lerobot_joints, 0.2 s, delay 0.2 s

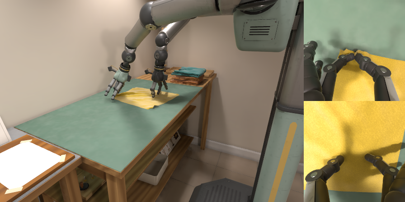R joints 93 11 -126 89 -53 -5 -102, 546 -63 838, 14 0 -99, 0 -100 0, 42, tips 0 -31 145, 23 103 129, 0 29 147, -23 102 129. L joints 83 -1 -118 44 -52 -6 -122, 747 59 856, 40 5 -92, 13 -99 0, 0, tips 0 10 145, 23 -80 144, 0 -6 148, -23 -77 145. Torso joints 797. Base. Camera 42 884 1207, 46 -81 -36, -87 -49 -1
{"right_j1.pos": 92.6, "right_j2.pos": 11.4, "right_j3.pos": -125.8, "right_j4.pos": 89.0, "right_j5.pos": -53.0, "right_j6.pos": -5.1, "right_j7.pos": -102.0, "right_grip.pos": 34, "right_thumb_x.pos": 0.0, "right_thumb_y.pos": -30.7, "right_thumb_z.pos": 144.6, "right_index_x.pos": 23.0, "right_index_y.pos": 102.5, "right_index_z.pos": 129.1, "right_middle_x.pos": 0.0, "right_middle_y.pos": 29.3, "right_middle_z.pos": 146.7, "right_ring_x.pos": -23.0, "right_ring_y.pos": 102.4, "right_ring_z.pos": 129.3, "left_j1.pos": 82.8, "left_j2.pos": -0.8, "left_j3.pos": -118.3, "left_j4.pos": 43.7, "left_j5.pos": -51.6, "left_j6.pos": -5.5, "left_j7.pos": -122.1, "left_grip.pos": 0, "left_thumb_x.pos": 0.0, "left_thumb_y.pos": 9.7, "left_thumb_z.pos": 145.3, "left_index_x.pos": 23.0, "left_index_y.pos": -80.4, "left_index_z.pos": 143.9, "left_middle_x.pos": 0.0, "left_middle_y.pos": -5.9, "left_middle_z.pos": 147.6, "left_ring_x.pos": -23.0, "left_ring_y.pos": -77.5, "left_ring_z.pos": 145.3, "t1.pos": 797.0, "forward.pos": 0.0, "left.pos": 0.0, "turn_left.pos": 0.0}

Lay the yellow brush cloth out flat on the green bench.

{"right_j1.pos": 92.5, "right_j2.pos": 11.5, "right_j3.pos": -125.9, "right_j4.pos": 89.0, "right_j5.pos": -52.8, "right_j6.pos": -5.2, "right_j7.pos": -102.1, "right_grip.pos": 35, "right_thumb_x.pos": 0.0, "right_thumb_y.pos": -30.7, "right_thumb_z.pos": 144.7, "right_index_x.pos": 23.0, "right_index_y.pos": 103.0, "right_index_z.pos": 128.6, "right_middle_x.pos": 0.0, "right_middle_y.pos": 30.9, "right_middle_z.pos": 146.7, "right_ring_x.pos": -23.0, "right_ring_y.pos": 102.3, "right_ring_z.pos": 129.3, "left_j1.pos": 82.6, "left_j2.pos": -1.3, "left_j3.pos": -119.6, "left_j4.pos": 42.2, "left_j5.pos": -48.7, "left_j6.pos": -6.1, "left_j7.pos": -124.2, "left_grip.pos": 0, "left_thumb_x.pos": 0.0, "left_thumb_y.pos": -20.8, "left_thumb_z.pos": 126.6, "left_index_x.pos": 23.0, "left_index_y.pos": -77.2, "left_index_z.pos": 145.6, "left_middle_x.pos": 0.0, "left_middle_y.pos": 38.8, "left_middle_z.pos": 113.0, "left_ring_x.pos": -23.0, "left_ring_y.pos": -78.1, "left_ring_z.pos": 145.3, "t1.pos": 796.9, "forward.pos": 0.1, "left.pos": 0.0, "turn_left.pos": 0.0}
